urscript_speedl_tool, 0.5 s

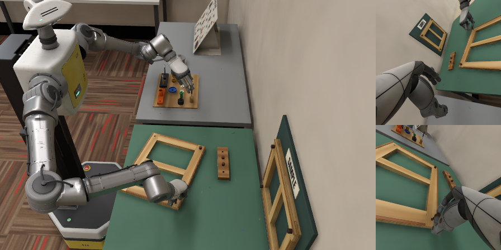R -42 1091 706, 0 100 0, 65 0 76, 1, tips 18 38 122, 19 64 123, 7 48 69, -11 45 62. L -10 919 1235, 30 95 6, -58 14 80, 63, tips 12 -11 134, 26 -91 136, 7 -90 135, -11 -43 71. Base. Camera 1137, 0 69 72, 100 -1 0

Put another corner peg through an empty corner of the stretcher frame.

speedl(in_tool([0.001, -0.001, 0.010, 0.00, 0.00, 0.00]), a=5) # right
rq_move(255) # right
set_thumb([0.000, 0.000, 0.000]) # right
set_index([0.000, 0.000, 0.000]) # right
set_middle([0.000, 0.000, 0.000]) # right
set_ring([0.000, 0.000, 0.000]) # right
speedl(in_tool([0.000, 0.001, -0.001, 0.00, 0.00, 0.00]), a=5) # left
rq_move(99) # left
set_thumb([0.000, 0.000, 0.000]) # left
set_index([0.000, 0.000, 0.000]) # left
set_middle([0.000, 0.000, 0.000]) # left
set_ring([0.000, 0.000, 0.000]) # left
set_base([0.000, 0.000, 0.000])
